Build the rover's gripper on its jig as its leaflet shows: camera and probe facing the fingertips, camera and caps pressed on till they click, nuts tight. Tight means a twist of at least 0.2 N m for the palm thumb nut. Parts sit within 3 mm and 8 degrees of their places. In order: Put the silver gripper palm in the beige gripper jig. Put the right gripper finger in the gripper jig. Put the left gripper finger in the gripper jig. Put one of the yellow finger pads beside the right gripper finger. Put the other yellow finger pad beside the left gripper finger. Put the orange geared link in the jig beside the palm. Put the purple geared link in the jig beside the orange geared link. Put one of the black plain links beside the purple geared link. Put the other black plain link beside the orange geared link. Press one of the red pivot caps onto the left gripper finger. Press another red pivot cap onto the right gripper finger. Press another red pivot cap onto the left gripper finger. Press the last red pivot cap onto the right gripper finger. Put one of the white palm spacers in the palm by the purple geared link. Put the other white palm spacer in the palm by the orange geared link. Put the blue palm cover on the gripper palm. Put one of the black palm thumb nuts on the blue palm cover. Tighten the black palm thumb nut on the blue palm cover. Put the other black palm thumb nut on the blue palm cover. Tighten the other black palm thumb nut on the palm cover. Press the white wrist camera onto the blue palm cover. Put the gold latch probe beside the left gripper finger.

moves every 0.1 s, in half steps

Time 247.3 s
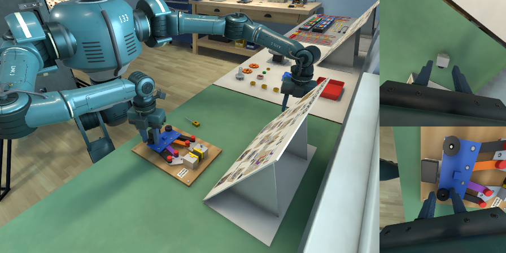C538 R463625388500600500598500482033e404562342 L596621424500600500593500464044e544554477

R500500500500388500500
R500498500500388500500
R500500500500386500500
R500500500500388500500
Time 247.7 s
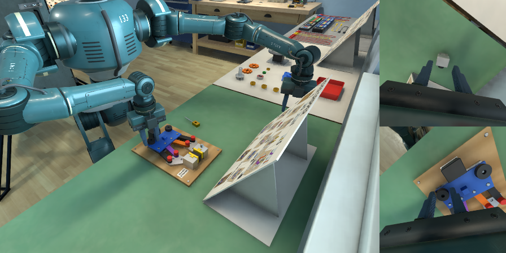C538 R463625388500600500579500561033e404559342 L596621424500600500593500464044e544554477

R500500500500388500500
R500500500500388500500
R500500500500388500500
R500500500500386500500
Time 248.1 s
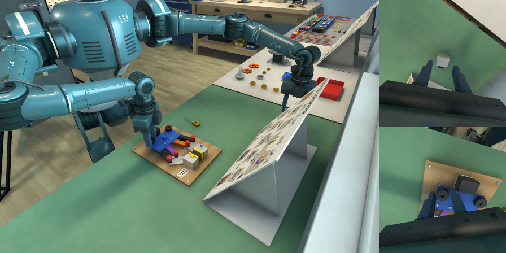C538 R463625388500600500509500600033e405557342 L596621424500600500593500464044e544554477

R500500500500386500500
R500500500500396500480
R500500500498434500500
hold
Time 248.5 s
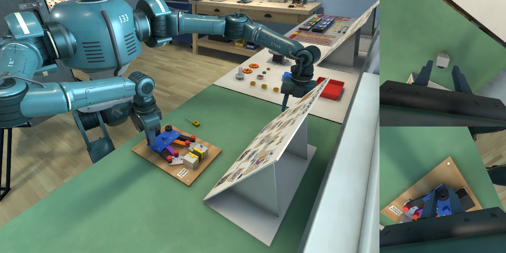C538 R463625388500600500450500587026e405555342 L596621424500600500593500464044e544554477

R500500500500496500500
hold
hold
R500500500498546500500e502496500
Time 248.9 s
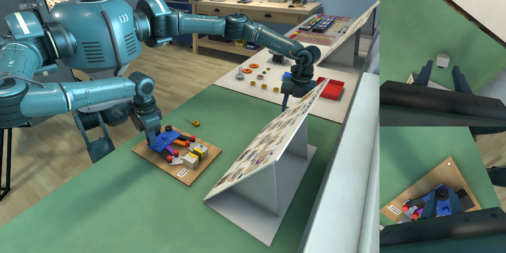C538 R463625388500600500453500588026e405555342 L596621424500600500593500464044e544554477

R500500500498590500500
R500500500500608500500
R500500500500608500500
R500500500500610500500
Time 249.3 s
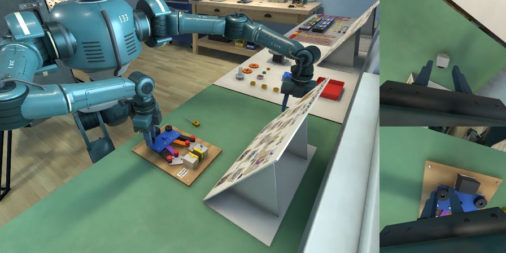C538 R463625388500600500529500596026e405556342 L596621424500600500593500464044e544553477

R500500500500610500500
R500500500500610500500
R500500500500608500500
R500500500500608500500
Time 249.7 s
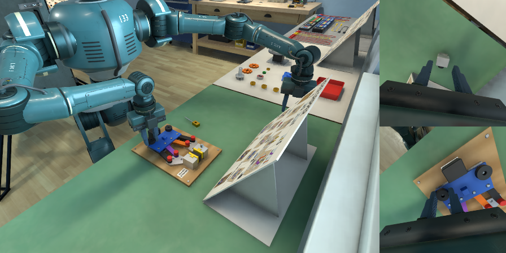C538 R463625388500600500589500545026e404559342 L596621424500600500593500464044e544553477

R500500500500610500500
R500500498500610500500
R500500498500610500500
R500500500502610500500
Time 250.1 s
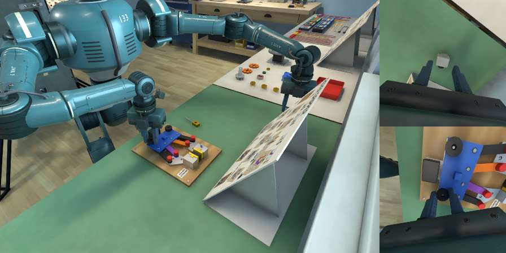C538 R463625388500600499594500466026e404563342 L596621424500600500593500464044e544553477

R500500500502608500500e498510502
R500500500500608500500
R500500500500610500500
R500500500500610500500
